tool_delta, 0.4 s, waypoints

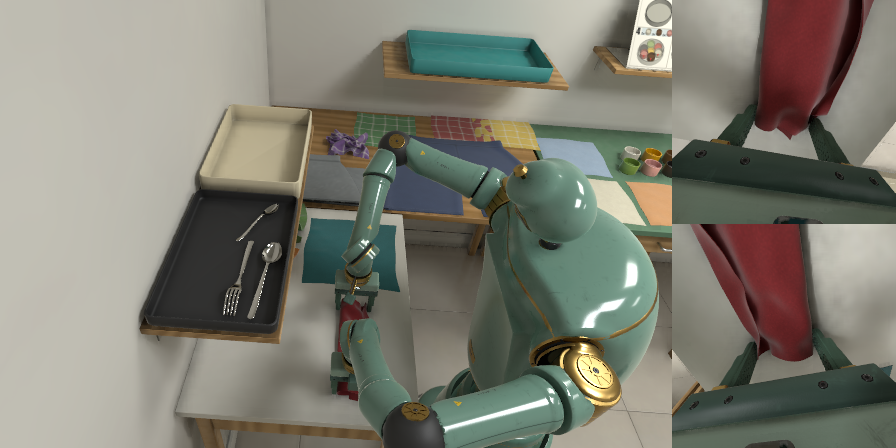R 103 1016 776, 0 100 0, -100 0 5, 74. L 93 1014 532, 0 100 0, 100 0 -4, 74. Base. Camera 1028, 4 68 73, 100 -5 0

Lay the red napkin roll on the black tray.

R500504501500500500491 L500496500500500500492 B500500500
